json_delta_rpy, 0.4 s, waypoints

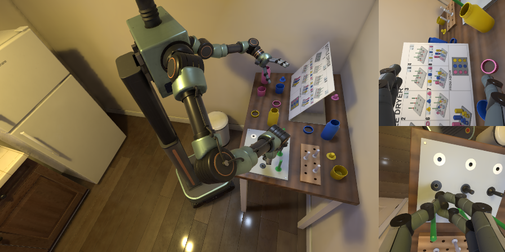R 298 -424 124, 3 15 -99, 51 85 15, 0, tips 0 -9 144, 12 11 147, -12 -2 143. L 640 -38 215, 16 -88 -44, -35 36 -86, 126, tips 0 75 145, 12 -74 147, -12 -74 147. Base. Camera -36 -755 994, 7 63 -77, 90 -37 -23

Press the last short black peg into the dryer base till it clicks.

{"right": {"position": {"x": -5.3, "y": -1.9, "z": -44.1}, "rotation": {"roll": 0.0, "pitch": 0.1, "yaw": 0.0}, "thumb": {"thumb_x": 0.0, "thumb_y": 15.5, "thumb_z": -7.4}, "index": {"index_x": 0.0, "index_y": -21.4, "index_z": -10.0}, "middle": {"middle_x": 0.0, "middle_y": -6.3, "middle_z": -3.1}}, "left": {"position": {"x": 0.0, "y": 0.1, "z": -0.1}}}
